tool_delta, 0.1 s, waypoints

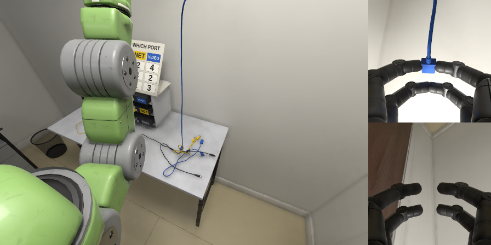R 574 405 176, 53 79 30, -50 1 86, 20, tips 18 -18 131, 18 18 130, -18 18 131, -18 -18 131. L 40 13 542, 66 62 43, -55 1 84, 14, tips 18 13 130, 18 -17 131, -18 -5 131, -18 5 131. Base. Head 25 41. Camera 1603, 0 66 75, 100 0 0

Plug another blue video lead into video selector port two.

R503496494500499500501i500500500m500500500r500499500 L501496490500499501486t500488492i504516491m500520485r500481486 B501500500 E496500
